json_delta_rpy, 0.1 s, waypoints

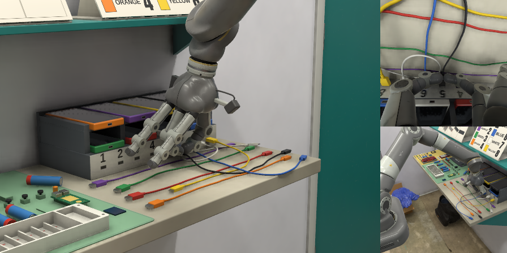R 701 212 19, 23 10 -97, -14 99 7, 0, tips 0 -14 158, 30 125 157, 0 10 160, -30 125 157. Camera -204 1061 352, 70 -68 -22, -70 -72 -1

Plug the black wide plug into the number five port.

{"arm": {"position": {"x": -0.5, "y": -0.1, "z": 0.3}, "rotation": {"roll": -0.5, "pitch": -0.2, "yaw": 0.7}, "thumb": {"thumb_x": 0.0, "thumb_y": 2.0, "thumb_z": -0.9}, "index": {"index_x": 0.0, "index_y": -2.0, "index_z": 2.0}, "middle": {"middle_x": 0.0, "middle_y": -3.1, "middle_z": -0.8}, "ring": {"ring_x": 0.0, "ring_y": -3.0, "ring_z": 3.0}}}
